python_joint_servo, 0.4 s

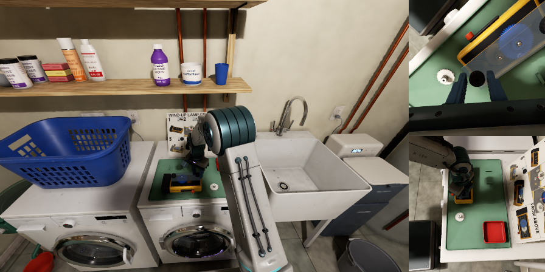R joints -16 33 -2 101 1 45 50, 559 129 95, 0 0 -100, 60 80 0, 33. Torso joints 539. Base. Camera 11 142 718, 82 -7 -57, -9 -100 0
arm.servo_j([-0.281, 0.577, -0.036, 1.771, 0.024, 0.793, 0.881])
arm.gripper.move(0.033)
torso.move(0.539)
base.move(0.000, 0.000, 0.000)

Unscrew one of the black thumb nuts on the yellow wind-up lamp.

arm.servo_j([-0.465, 0.592, -0.283, 1.773, 0.221, 0.802, 1.712])
